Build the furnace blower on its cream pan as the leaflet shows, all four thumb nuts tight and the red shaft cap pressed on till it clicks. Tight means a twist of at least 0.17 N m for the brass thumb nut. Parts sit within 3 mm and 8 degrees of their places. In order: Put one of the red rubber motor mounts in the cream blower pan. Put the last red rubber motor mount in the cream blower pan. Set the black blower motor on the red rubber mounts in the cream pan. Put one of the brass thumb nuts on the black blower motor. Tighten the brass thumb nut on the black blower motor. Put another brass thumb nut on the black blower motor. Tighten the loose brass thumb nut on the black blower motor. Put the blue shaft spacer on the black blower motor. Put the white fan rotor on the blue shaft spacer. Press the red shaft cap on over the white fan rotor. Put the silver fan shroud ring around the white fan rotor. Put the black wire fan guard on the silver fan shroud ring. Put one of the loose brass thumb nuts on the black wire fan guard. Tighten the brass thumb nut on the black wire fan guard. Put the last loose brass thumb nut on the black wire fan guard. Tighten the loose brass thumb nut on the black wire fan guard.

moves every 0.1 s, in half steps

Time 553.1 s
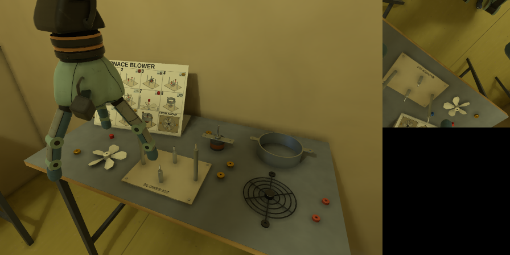C532 R463558328501600500402501520142t500418647i571541647m429541647e418465260

hold
B503498498
B511493495
B521487489
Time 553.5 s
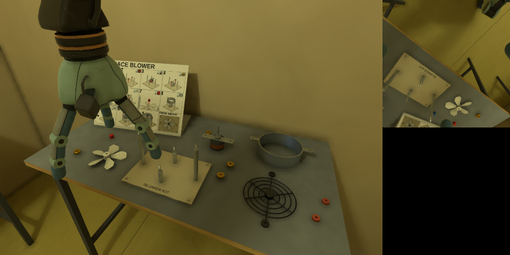C532 R466557329501600501402501521142t500418647i571541647m429541647e419465262

B532480484
B541475479
B547471476
B551468474
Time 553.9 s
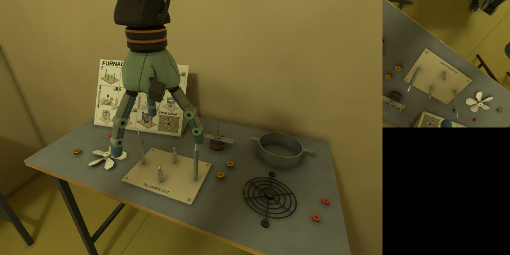C532 R486557342501600500404501527142t500418647i571541647m429541647e433465276

B554466473
B554466473
B550468474
B546470476
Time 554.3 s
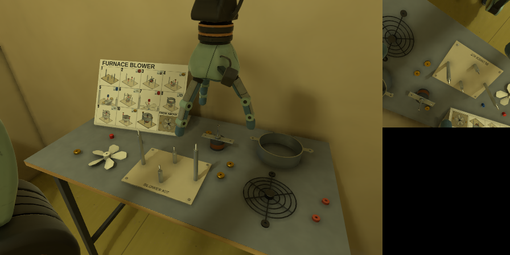C532 R513558356501600500406501535142t500418647i571541647m429541647e454465294

B539475480
B531481484
B521487489
B510494495
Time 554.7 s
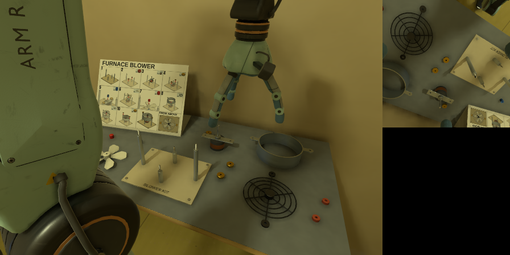C532 R527558362501600500408501539142t500418647i571541647m429541647e468465304

hold
hold
hold
hold
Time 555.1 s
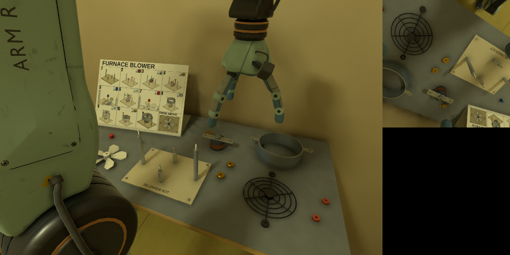C532 R526557361501600500408501539142t500418647i571541647m429541647e468465304

hold
hold
hold
hold
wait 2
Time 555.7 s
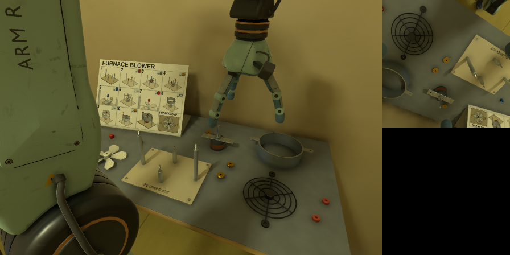C532 R527558362501600500408501539142t500418647i571541647m429541647e469465304

hold
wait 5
R516516496500502500500t500507500i494497500m506497500
R533536491500504500500t500512500i490494500m510494500
R549554488500504500500t500511500i490494500m510494500
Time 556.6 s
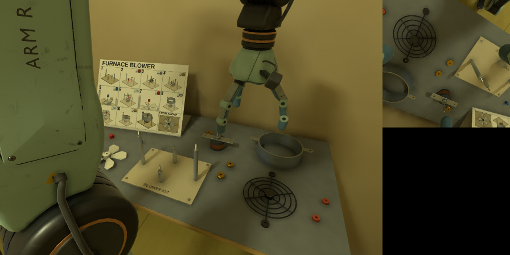C532 R531563360501600500409501541129t500427647i563536647m437536647e471465307

R559566486500506500500t500509499i491495499m509495499
R565574484500508500500t500506500i491495500m509495500
R568576480500508500500t500505500i490495500m510495500
R569578479499508498500t500505500i490494500m510494500
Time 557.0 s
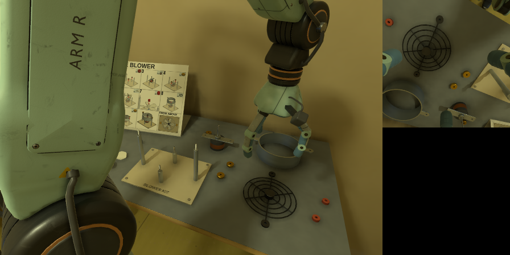C532 R546579357499600500411500546107t500436647i552530647m448530647e484469316

R570578481501506497500t500507500i490494500m510494500
R570580481501506497500t500508500i490494500m510494500
R570580481499508498500t500508500i490494499m510494499
R570578481500508500500t500508500i490494495m510494495
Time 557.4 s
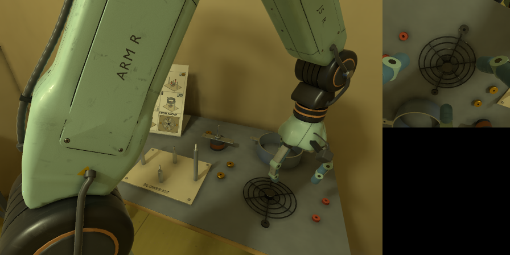C532 R561596353499600500414499550082t500445647i540523646m460523646e500476323

R568576482500508500500t500508500i490494491m510494491
R568578482501508497500t500509500i489494487m511494487
R567580483501506497500t500511495i490494490m510494490
R563576484499506498500t500512492i491495495m509495495
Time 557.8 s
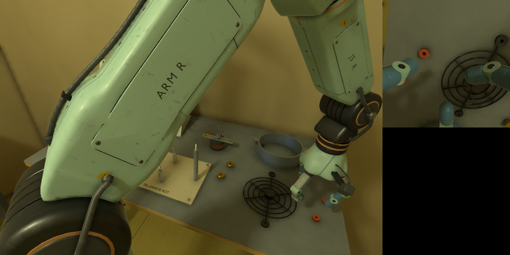C532 R576613349499600500416499555053t500458644i526515633m474515633e517488327

R558572484499506498500t500512488i497498498m503498498
R545562488501504497500t500513490i496497500m504498500
R529548492501504497500
R514524498t500507498
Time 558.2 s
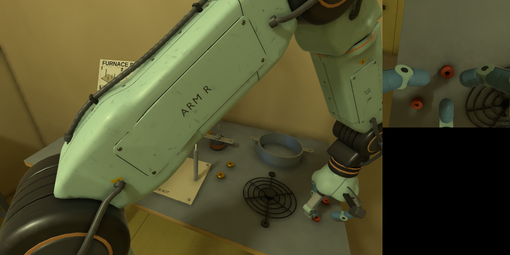C532 R585625347499600500418499558036t500472633i522512633m478513633e529499328

Rt500505500
Rt500498501i493496496m507496496
Rt500495501i499500500m501499500
R500500500t500502499
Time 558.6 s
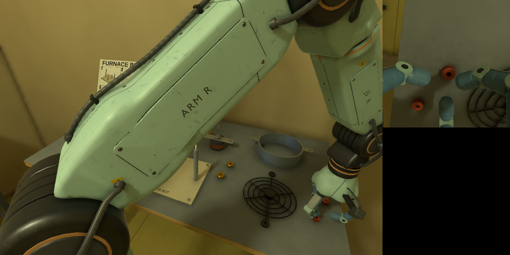C532 R585626347500600500418500558032t500471634i518510632m481511632e529500328

R500504500
R498508501
R498510501
R497510499
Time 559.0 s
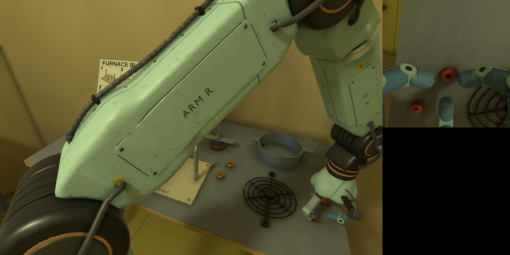C532 R585627347500600500418500558031t500476632i520511633m480511633e530500329

R496510500
R496510500
R498510501
R498510501
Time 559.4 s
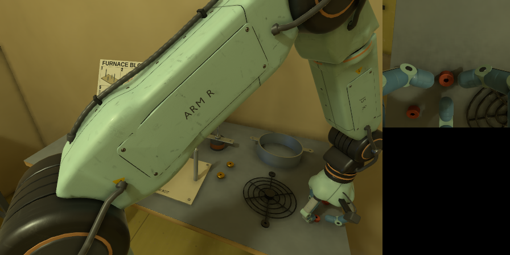C532 R584629347500600500418500558031t500476632i520512633m480511633e530501329

R498510501499500498500
R500510500
R500510500
R500510500
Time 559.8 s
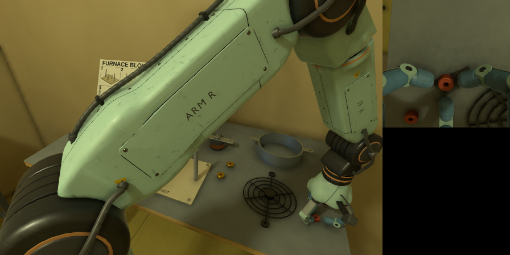C532 R584632347500600500418500558031t500476632i520512633m480511633e531502330

R500510500
R500510500
R500506500
R500504500
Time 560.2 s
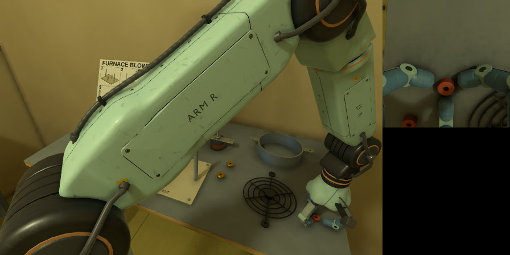C532 R584633347500600500418500558031t500476632i520512633m480511633e532504330

R500504500
R500504500
R500506500i501501500m499501500
R500500500
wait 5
R499500498t500505500i496498500m504498500
hold
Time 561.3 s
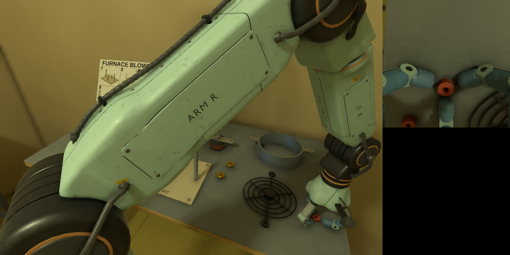C532 R584634347500600500418500557031t500477632i520512632m480512632e532504330

Ri496497500m504498500
Rt500503500i496497500m504497500
Rt500503500i496497500m504497500
Rt500503500i496498500m504497500
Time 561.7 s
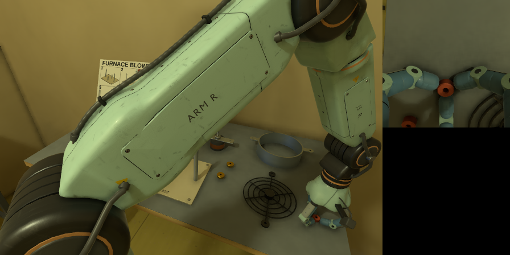C532 R584634347501600500418500558019t500482632i515509632m485509632e532504330

Rt500503500i496498500m504498500
R500502500t500499500i499500500m501500500
Rt500501498i497498497m503498497
Rt500503497i495497496m505497496
hold
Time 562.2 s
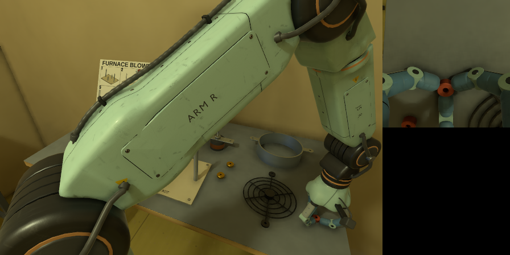C532 R584634347500600500418500558015t500483632i513507632m487507632e532504330

hold
R494482502
R488464507
R471450519
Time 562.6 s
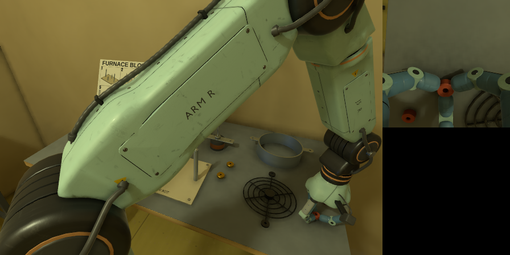C532 R582630348501600500418500558015t500484631i513507632m487507632e530501330

R452442531
R434440539
R425446543499500503500
R418452548
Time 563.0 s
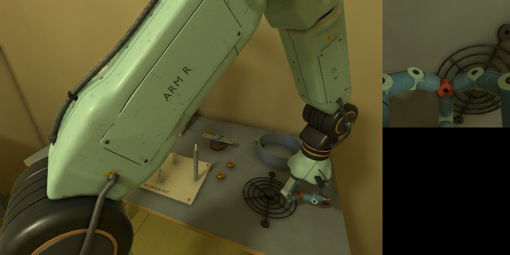C532 R569618356501600500418501558015t500484631i513507632m487507632e517490331

R417456550
R415460551501502502500
R415462551
R414462549
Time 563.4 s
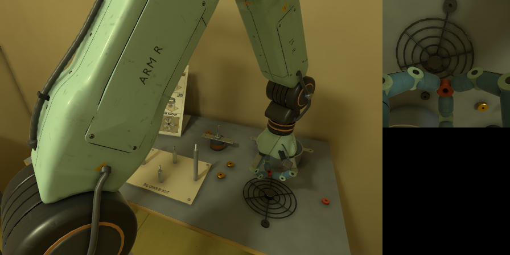C532 R550609366501600500419501558015t500484631i513507632m487507632e503482332

R413460552
R415462551
R417462550
R414462549499502503500
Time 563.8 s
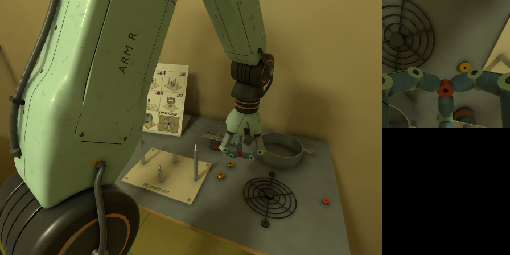C532 R531600377501600500419501558015t500484631i513507632m487507632e491476331

R413462552
R413462552
R415462551
R413466552
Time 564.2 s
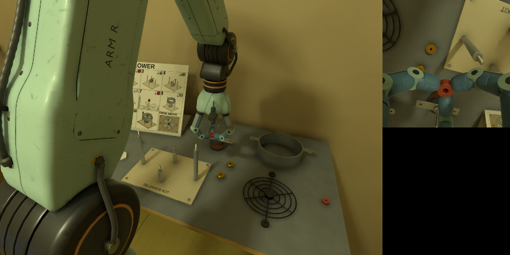C532 R512591388500600499419501559015t500484631i513507632m487507632e481473330

R411474552
R411492552501502502500
R416512553
R431546542
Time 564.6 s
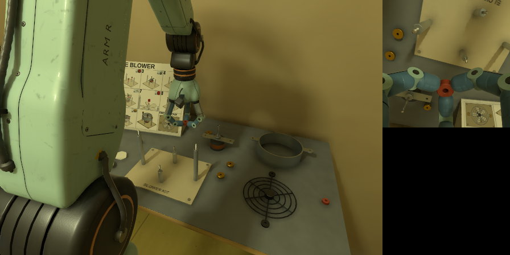C532 R492589399500600500420501560015t500484631i513507632m487507632e476473333

R449574532
R470590517
R490588506
R498572501
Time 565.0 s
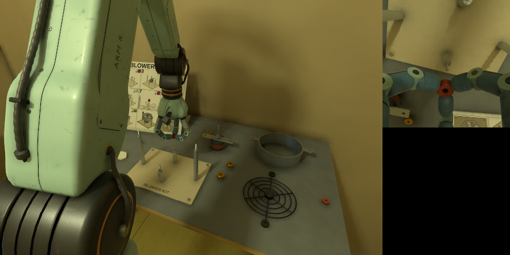C532 R485607404500600500420500560015t500484631i513507632m487507632e476481346

R500552500
R500526500
hold
Ri497497498m504497498
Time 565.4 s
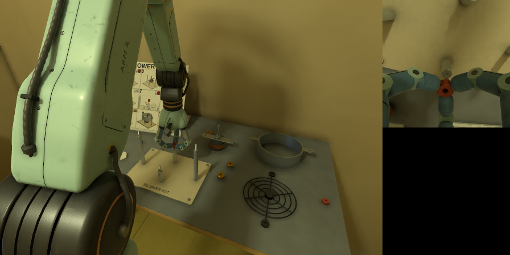C532 R485614404499600500420500560015t500484631i513507632m487507632e477484350

hold
hold
R499502503499500498500
R497504503
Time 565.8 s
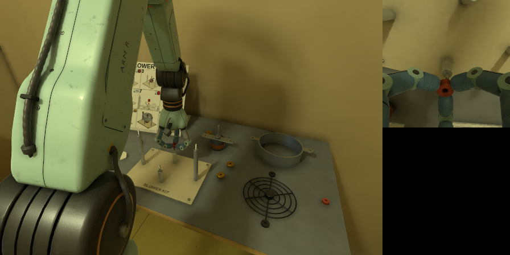C532 R485614404500600500420500560015t500483632i513506632m487507632e477484350

R497506503
R499506503
R500506500
R500508500
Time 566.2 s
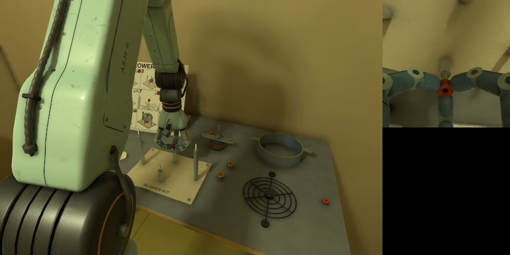C532 R484615404500600500420500560015t500483632i513506632m487507632e477485351

R500508500
R500510500
R501510497
R502510499
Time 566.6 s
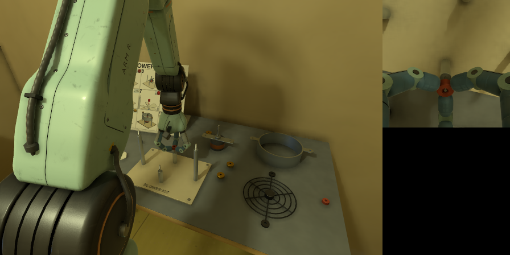C532 R484617404500600500420500560015t500483632i513506632m487507632e477486353

R500510500
R500512500
R500512500
R500510500
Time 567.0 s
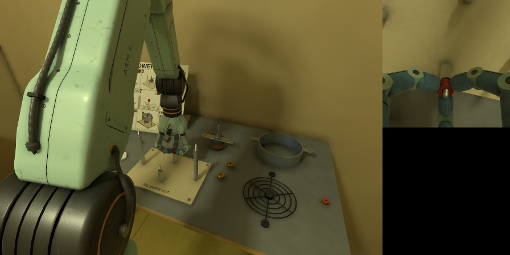C532 R484620404500600500420500560015t500484631i513506632m487507632e477487354

R500508500
R500506500
R500504500
R500504500
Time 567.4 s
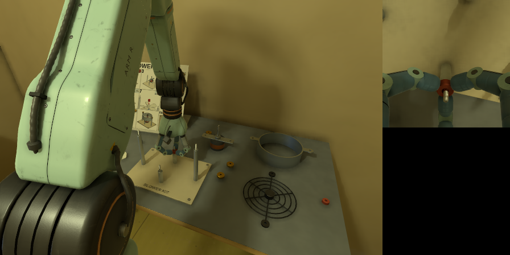C532 R484621404500600500420500560015t500484631i513506632m487507632e477488355

R500506500
hold
R500500500
hold
